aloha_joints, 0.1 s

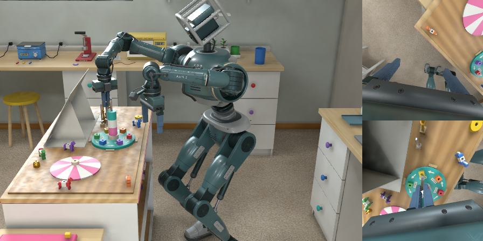R joints 113 36 -111 93 -72 82 -38, 491 -175 172, 0 0 -100, -100 1 0, 6. L joints 121 52 -110 82 108 -98 27, 500 344 255, 0 0 -100, 0 -100 0, 110. Torso joints 302. Base. Camera 1171 1700 887, -47 -80 -38, -86 51 0
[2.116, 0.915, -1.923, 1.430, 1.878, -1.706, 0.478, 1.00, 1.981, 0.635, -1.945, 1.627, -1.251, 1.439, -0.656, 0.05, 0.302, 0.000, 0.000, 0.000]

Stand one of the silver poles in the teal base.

[2.115, 0.915, -1.922, 1.430, 1.878, -1.706, 0.477, 1.00, 1.970, 0.629, -1.941, 1.615, -1.253, 1.431, -0.673, 0.00, 0.302, 0.000, 0.000, 0.000]
